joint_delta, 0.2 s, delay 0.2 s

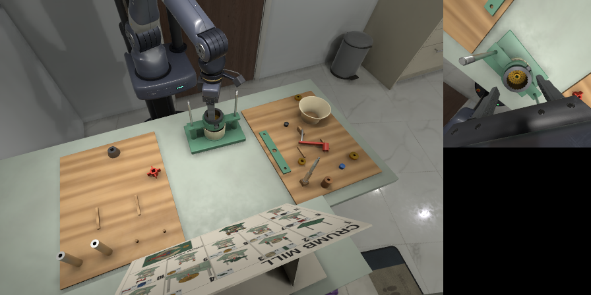R joints -17 30 84 0 66 -44, 491 132 993, 1 0 -100, 88 -48 1, 78. Torso joints 495. Base. Camera 1039 -62 1582, -53 22 -82, 38 93 0

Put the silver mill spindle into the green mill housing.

R502459431506603506490 B500500500
